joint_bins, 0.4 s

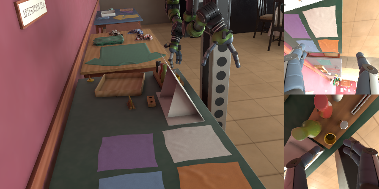R joints -85 -38 120 -29 -53 -130, 135 -44 153, -2 -2 -100, -69 -73 3, 60, tips 0 -39 145, 12 38 147, -12 38 147. L joints 87 -20 139 -30 -88 -97, 66 556 343, 19 42 -89, -97 23 -9, 126, tips 0 75 145, 12 -74 147, -12 -74 147. Torso joints 840. Base. Camera 511 1633 743, -7 -90 -42, -99 11 -7

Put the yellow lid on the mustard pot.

118 104 155 100 96 189 86 128 136 128 128 120 128 128 121 128 128 128 128 128 128 128 255 128 128 128 128 128 128 128 128 128 128 128 128 128
